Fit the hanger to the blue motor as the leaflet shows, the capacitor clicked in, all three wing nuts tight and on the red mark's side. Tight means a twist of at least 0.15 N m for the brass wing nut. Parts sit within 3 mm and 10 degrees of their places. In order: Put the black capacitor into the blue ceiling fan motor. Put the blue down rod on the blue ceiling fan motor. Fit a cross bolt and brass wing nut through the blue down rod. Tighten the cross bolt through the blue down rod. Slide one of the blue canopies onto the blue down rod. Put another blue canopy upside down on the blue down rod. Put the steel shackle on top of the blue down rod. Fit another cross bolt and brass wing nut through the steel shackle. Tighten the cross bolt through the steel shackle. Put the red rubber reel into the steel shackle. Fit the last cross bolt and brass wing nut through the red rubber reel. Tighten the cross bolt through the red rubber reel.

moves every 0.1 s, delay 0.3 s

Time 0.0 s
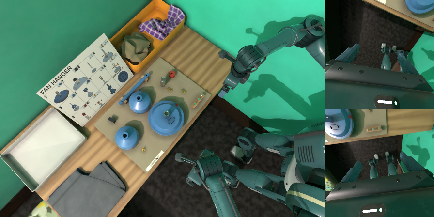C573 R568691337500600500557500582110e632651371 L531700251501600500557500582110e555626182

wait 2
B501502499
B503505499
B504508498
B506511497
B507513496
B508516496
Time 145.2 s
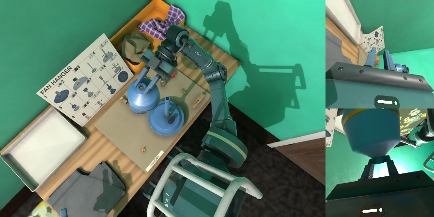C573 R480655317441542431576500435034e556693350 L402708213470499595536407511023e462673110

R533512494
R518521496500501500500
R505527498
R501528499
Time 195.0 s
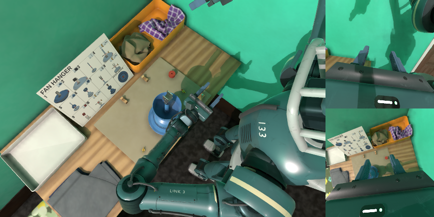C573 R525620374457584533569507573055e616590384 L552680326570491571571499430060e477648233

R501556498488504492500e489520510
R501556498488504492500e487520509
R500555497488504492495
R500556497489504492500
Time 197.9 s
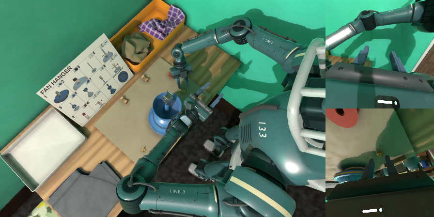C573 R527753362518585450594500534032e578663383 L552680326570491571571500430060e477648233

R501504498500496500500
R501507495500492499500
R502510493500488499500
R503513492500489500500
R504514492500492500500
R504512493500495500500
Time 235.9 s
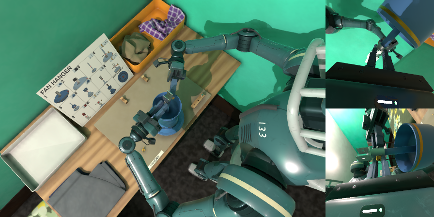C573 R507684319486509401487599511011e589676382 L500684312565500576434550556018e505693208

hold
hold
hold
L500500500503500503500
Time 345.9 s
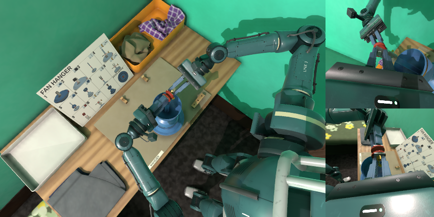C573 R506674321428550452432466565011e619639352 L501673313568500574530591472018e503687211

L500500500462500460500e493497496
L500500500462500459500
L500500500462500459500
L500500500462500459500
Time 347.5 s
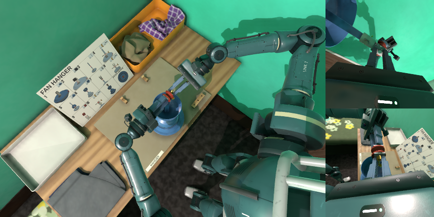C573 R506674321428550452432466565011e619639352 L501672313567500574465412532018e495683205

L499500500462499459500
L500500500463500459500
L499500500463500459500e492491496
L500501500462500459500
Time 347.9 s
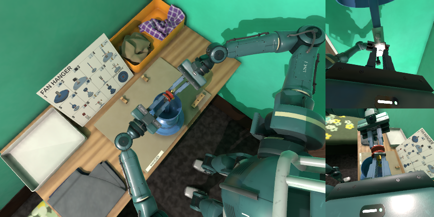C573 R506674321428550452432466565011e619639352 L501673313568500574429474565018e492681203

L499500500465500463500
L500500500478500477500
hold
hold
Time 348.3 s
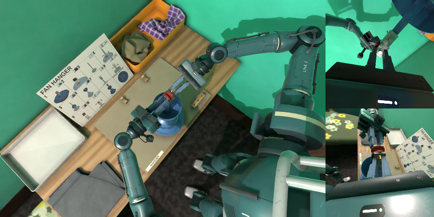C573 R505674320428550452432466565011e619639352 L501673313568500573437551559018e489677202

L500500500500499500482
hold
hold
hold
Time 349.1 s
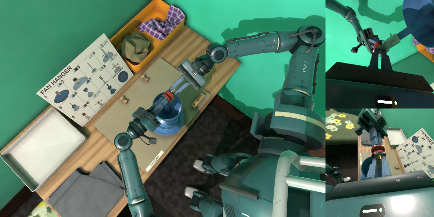C573 R506674320428550451432466565011e619639352 L501673313567500574444565551009e488676201

L501500500538501540500
L501500500538501541500
L501500500538501541500
L501500499538501541500
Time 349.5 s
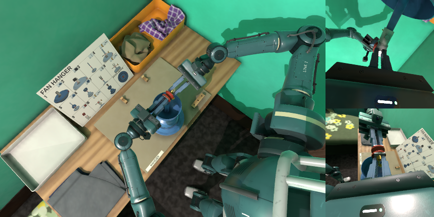C573 R506674320428550452432466565011e619639352 L501673313567500574426509567009e490679203

L501500499537501541500e505504503
L501500500538501541500
L501500500538501541500
L501500500538501541500
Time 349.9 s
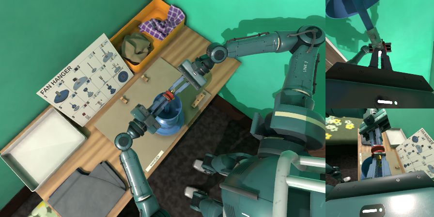C573 R506674320428550452432466565011e619639352 L501673313567500574440442555009e493682204

L501499500538501541500e504503503
L501499500538501541500
L501500500538501541500
L501500500538501541500
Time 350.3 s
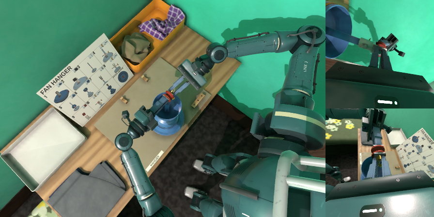C573 R506674320428550452432466565011e619639352 L501673313567500574497400503009e496684206

L501500500538501541500
L501499499537501540500
L501499499537501540500e503501502
L501500500538501541500
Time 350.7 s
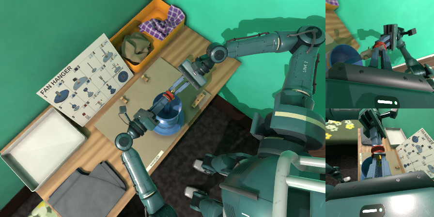C573 R506674320428550452432466565011e619639352 L501673313567500574546421458009e498686208

L501500500539501542500
L501500500538501541500
R499500500 L501499499538501541500
L501499499539501541500e502501501
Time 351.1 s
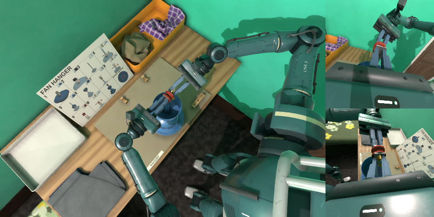C573 R506674320428550452432466565011e619639352 L501673313567500574574499433009e500686209

L501499500538501541500
L501499500538501542500
L502500500535501538500
L502500500522501523500
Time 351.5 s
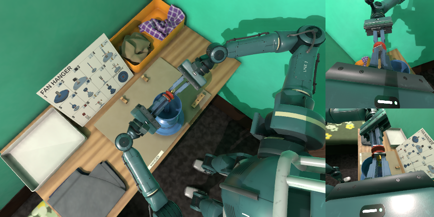C573 R506674320428550451432466565011e619639352 L501673313567500574552572453009e502687210

hold
hold
hold
hold
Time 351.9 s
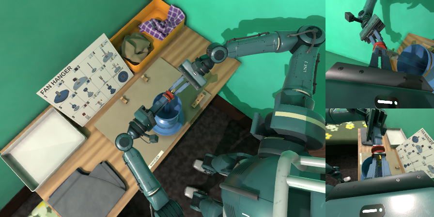C573 R506674320428550452432466565011e619639352 L501673313567500574514598487009e503688211

L501499500500501500514
L501499500500501500509
hold
hold
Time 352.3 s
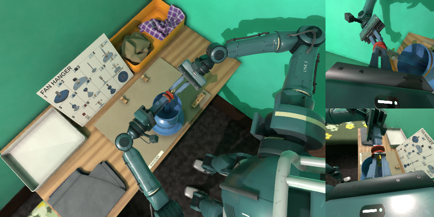C573 R506674320428550452432466565011e619639352 L501673313567500574514598488009e503688211

L500500500494500494500
L500500500480500479500
L500500500468499465500
L500501501463499459500e496499496
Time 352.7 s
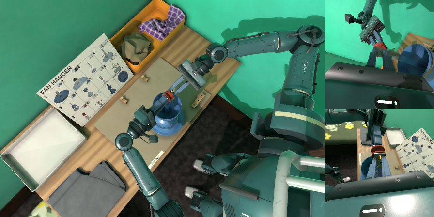C573 R505674321428550452432466565011e619639352 L501672313568500574514598488018e503688211

L500501500462500459500
L500500500462500459500
L500500500462500459500
L501500500463500459500
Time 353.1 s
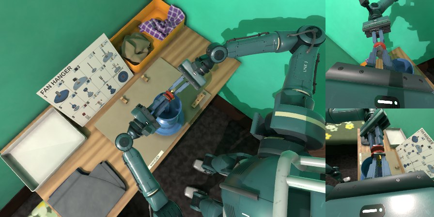C573 R506674321428550452432466565011e619639352 L501672313567500574551573454018e502687210

L501500500462500459500e494498496
L500501500462500459500
L500501501462500460500
L500500501462500459500
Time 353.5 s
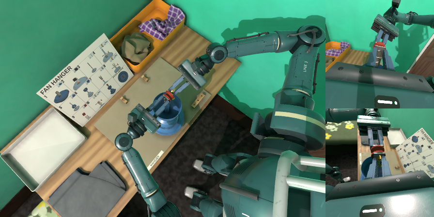C573 R506674320428550452432466565011e619639353 L501672313568499574573491432018e501687209

L501500500462500459500
L500500500462499459500e493496495
L500500500462500459500
L500500500462500459500
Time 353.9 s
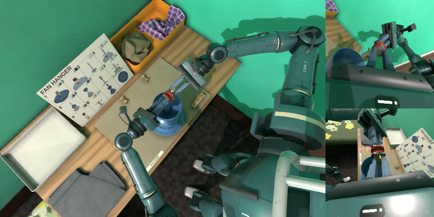C573 R506674320428550452432466565011e619639352 L501672313568499573546422457018e498686208

L500500500462500459500
L500500500462500459500
L500500500462500459500e492494495
L500500500462499459500
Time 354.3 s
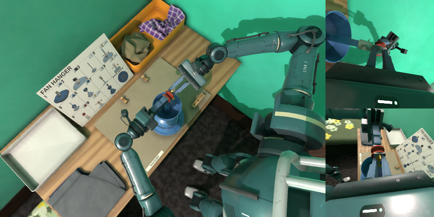C573 R505674320428550452432466565011e619639353 L501673313568500574498400502018e496684206

L500500500462499459500
L500500500462499459500
L500500501463500459500
L500500501463500459500e492491497
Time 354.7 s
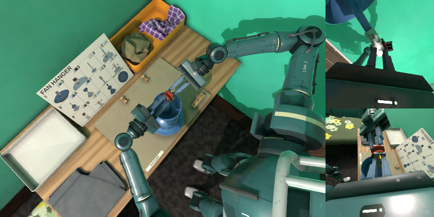C573 R505674320428550452432466565011e619639353 L501673313568500574441441554018e493682204

L500500500463500459500
L500500500462499459500
L500500500468499466500
L500500500482500481500
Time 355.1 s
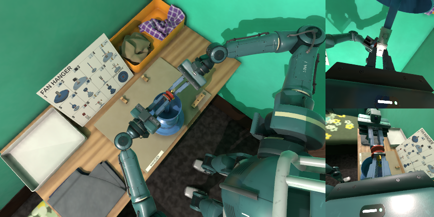C573 R506674321428550452432466565011e619639352 L501672313568500573428517567018e491680203

L500500500494500493500
hold
L500500500500500500482
hold
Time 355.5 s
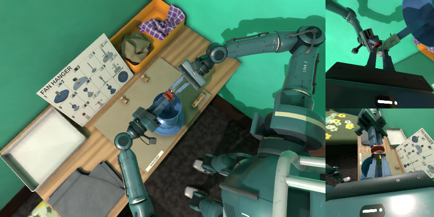C573 R505674320428550452432466565011e619639353 L501673313568500574444564552018e488677202

hold
hold
L501499500506500507500
L501499500520500522500
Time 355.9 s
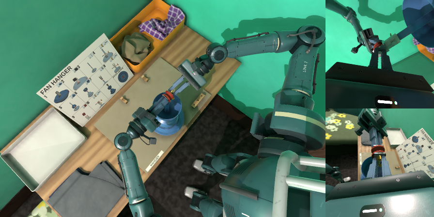C573 R505674320428550452432466565011e619639353 L501673313568500574444566551009e488677202

L501500500532501534500e505505503
L501500500537501539500
L501500500538501541500
L501499500538501541500
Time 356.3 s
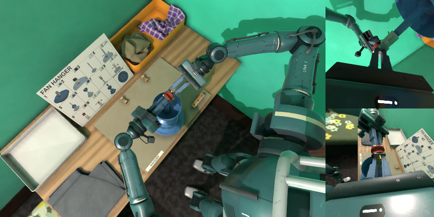C573 R506674320428550451432466565011e619639352 L501673313567500574436550558009e489678202

L501499500537501541500
L501500500538501541500
L501500500538501541500e506505503
L501500500538501541500
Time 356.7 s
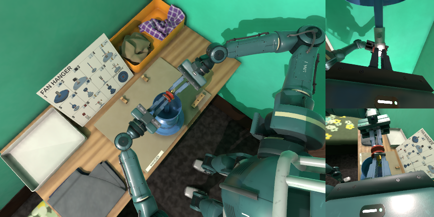C573 R506674320428550452432466565011e619639352 L501673313567500574431464563009e492681204

L501500500538501541500
L501500500538501541500
L501500500538501541500
L501500500538501541500e504502503
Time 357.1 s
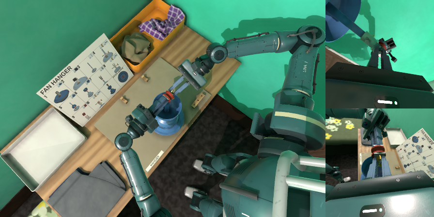C573 R506674320428550451432466565011e619639352 L501673313567500574471408526009e494683205

L501500500538501541500
L501500500538501541500
L501500500538501541500
L501500500538501541500
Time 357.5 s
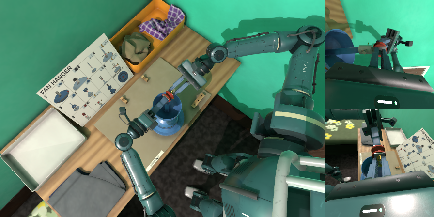C573 R506674320428550452432466565011e619639352 L501673313567500574529408473009e497685207

L501500500538501541500
L501500499538501541500e503502502
L501500500538501542500
L501500500538501542500
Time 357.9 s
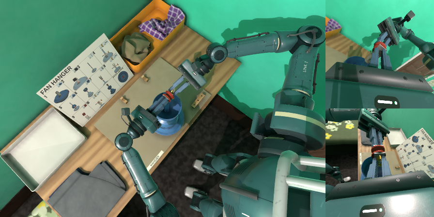C573 R506674320428550452432466565011e619639352 L501673313568500574569464437009e500686209

L501500500538501541500
L501500500539501541500
L501500500538501541500e502500501
L501500500538501541500
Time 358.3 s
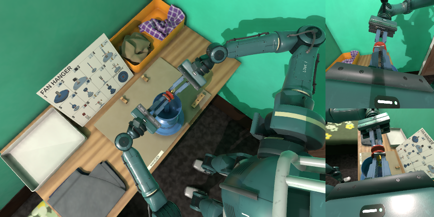C573 R506674320428550452432466565011e619639352 L501673313568500574567543439009e501687210

L501500500532501535500
L501500500519500520500
hold
hold
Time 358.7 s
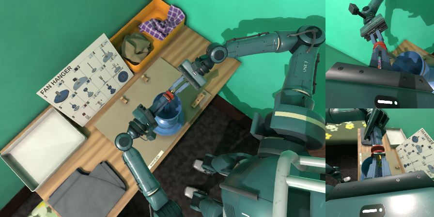C573 R506674320428550452432466565011e619639352 L501673313568500574524595478009e503687211

L501499500500501500514
R499500500 L501499500500501500509
hold
hold
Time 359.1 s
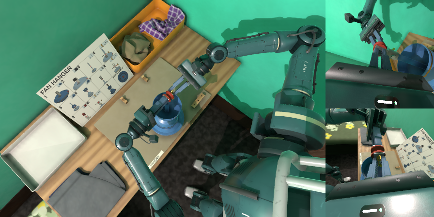C573 R506674320428550452432466565011e619639352 L501673313567500574514598488009e503688211

L500500500499500499500
L500500500488500487500
L500501501475500472500
L500501501467499464500
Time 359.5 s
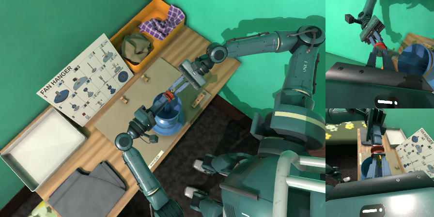C573 R505674321428550452432466565011e619639353 L501672313568500573513598488018e503688211

L501501500464499461500
L501500500463500461500e494498496
L501500500464500461500
L500500501464500461500
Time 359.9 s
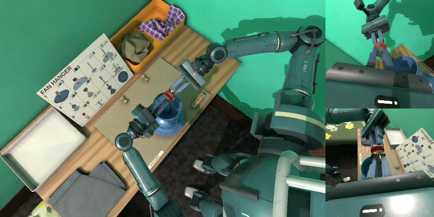C573 R505674321428550452432466565011e619639353 L501672313567500574549576456018e503688211

L500501500464500461500
L500500500464500461500
L501500500464500461500e494497496
L500500501464500461500
